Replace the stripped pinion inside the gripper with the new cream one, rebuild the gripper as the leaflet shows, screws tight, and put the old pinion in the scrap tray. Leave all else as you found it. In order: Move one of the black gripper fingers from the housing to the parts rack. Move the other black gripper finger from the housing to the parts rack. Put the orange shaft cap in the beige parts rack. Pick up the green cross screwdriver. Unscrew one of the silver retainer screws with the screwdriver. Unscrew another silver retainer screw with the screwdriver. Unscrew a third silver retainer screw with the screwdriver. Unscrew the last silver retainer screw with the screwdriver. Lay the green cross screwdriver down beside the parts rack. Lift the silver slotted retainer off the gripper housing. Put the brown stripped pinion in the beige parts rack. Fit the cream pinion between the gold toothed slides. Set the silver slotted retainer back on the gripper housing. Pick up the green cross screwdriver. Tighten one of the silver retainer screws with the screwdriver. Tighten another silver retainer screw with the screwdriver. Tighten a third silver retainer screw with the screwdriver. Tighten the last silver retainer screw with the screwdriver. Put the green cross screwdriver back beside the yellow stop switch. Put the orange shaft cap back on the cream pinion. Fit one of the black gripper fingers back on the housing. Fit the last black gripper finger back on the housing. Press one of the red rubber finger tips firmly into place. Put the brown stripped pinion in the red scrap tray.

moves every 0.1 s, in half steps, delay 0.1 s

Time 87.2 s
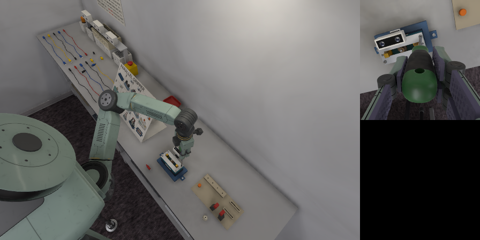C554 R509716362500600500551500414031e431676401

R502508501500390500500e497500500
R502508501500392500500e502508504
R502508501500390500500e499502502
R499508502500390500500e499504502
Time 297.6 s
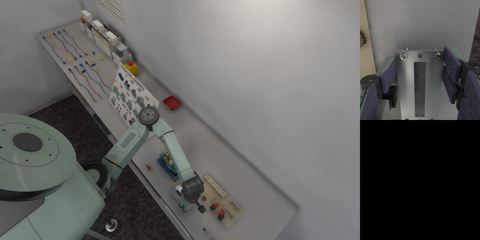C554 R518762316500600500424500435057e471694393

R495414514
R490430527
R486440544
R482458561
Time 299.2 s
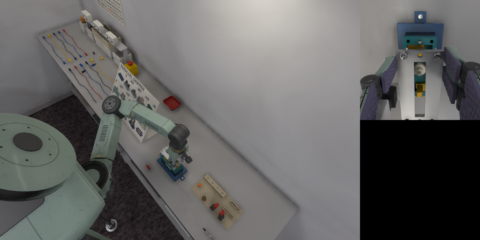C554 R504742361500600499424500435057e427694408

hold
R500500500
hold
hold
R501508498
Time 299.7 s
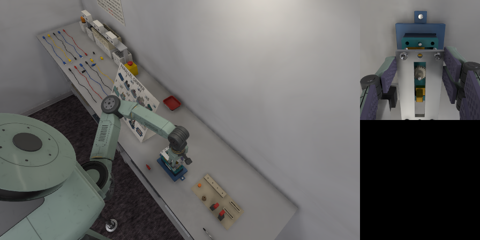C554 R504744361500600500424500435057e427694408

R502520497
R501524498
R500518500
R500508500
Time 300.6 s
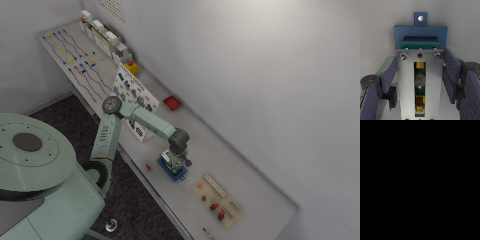C554 R504749361500600500424500435057e427696408

R500512500
R500514500
R500516500
R500516500
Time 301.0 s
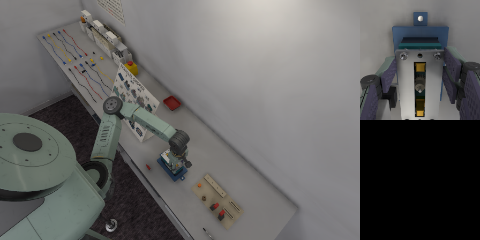C554 R504752361500600500424500435057e428697409

R500510500
hold
hold
hold
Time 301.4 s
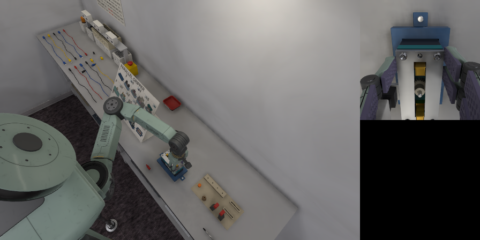C554 R504754361499600500424500435057e428698409

R500500500
R500502500
R500506500
R500508500
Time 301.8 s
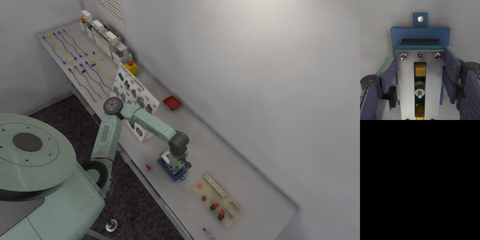C554 R504754361500600500424500435057e428698409

R500506500
hold
hold
R500504500500500500515
hold
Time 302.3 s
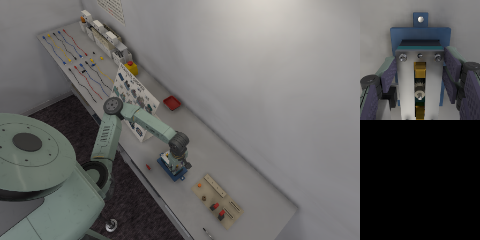C554 R504755361500600500424500435057e428698409

hold
hold
hold
hold
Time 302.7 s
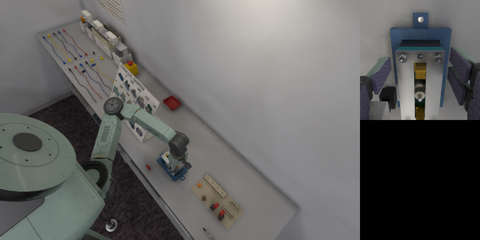C554 R504755361500600500424500435072e428699409

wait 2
R500480500
R501462498
R505458493
R509466484500500500497
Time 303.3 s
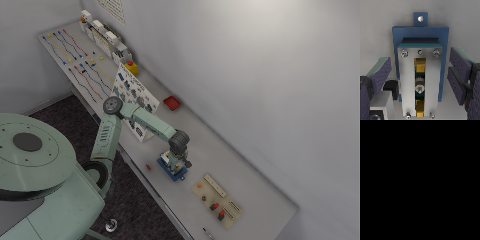C554 R504750361500600500424500435072e428697409

R518480468
R529490452500500500493
R542496430
R550500415500500500495
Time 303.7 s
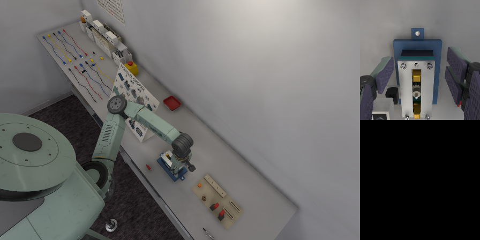C554 R509747353500600500424500435065e435693407

R557500403
R557500406498500499495
R557500406
R558500404498500499496
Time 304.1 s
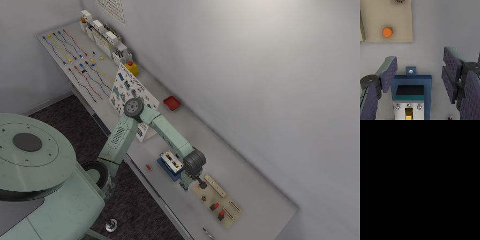C554 R520747333499600500424500435057e455689400

R558500401
R555500404501500498500
R557500406
R557500406
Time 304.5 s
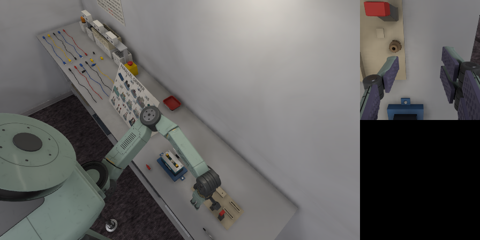C554 R532747313499600501424500435054e475686386

R558502404
R557502406
R558500404
R559500402
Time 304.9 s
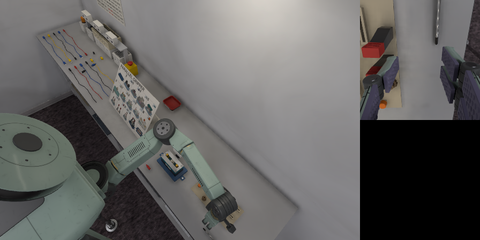C554 R544747293499600501424500435054e491686369

R557500406
R557502406
R557504408
R554504413
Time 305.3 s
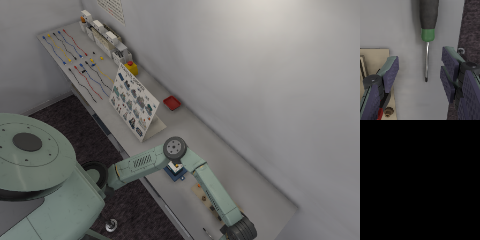C554 R555747272499600501424500435054e502689348

R542506434
R530510450
R518516478
R507518493
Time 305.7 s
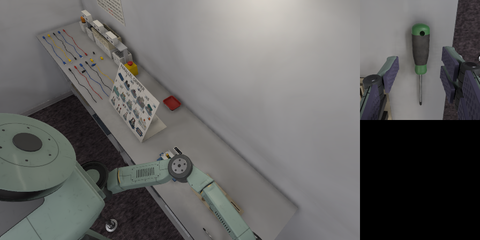C554 R563748259499600501424500435054e507692330

R503514500
hold
hold
hold
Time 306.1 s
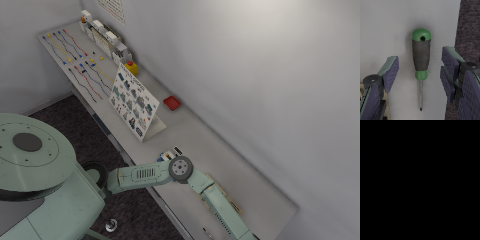C554 R564751259500600501424500435054e508693329

R494516505
R487536511
R486552512
R489554512
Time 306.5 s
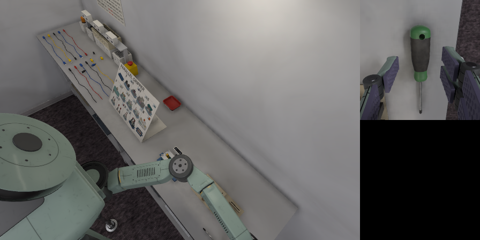C554 R562755260500600501424500435054e508695332

R494552505
R498550503
R500542500
R500538500
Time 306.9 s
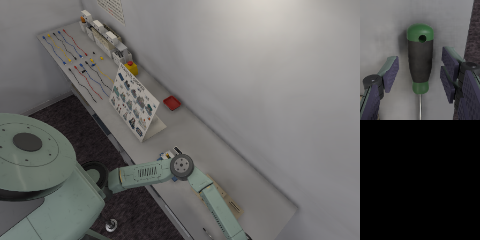C554 R561766261500600501424500435054e508699335

R500522500
hold
R500500500
hold
R500500500500500500460
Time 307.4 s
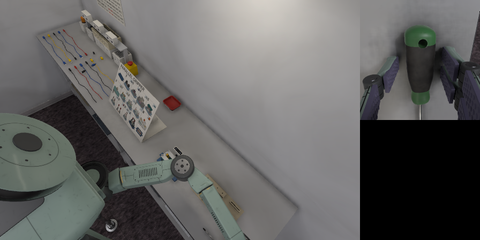C554 R561770261500600501424500435054e509702335

R500500500500500500460
R500500500500500500460
R500500500500500500460
R500500500500500500460
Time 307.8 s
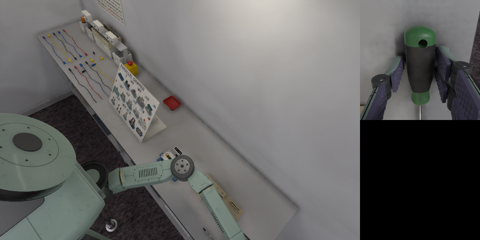C554 R561770261500600501424500435036e509702335

hold
hold
hold
hold
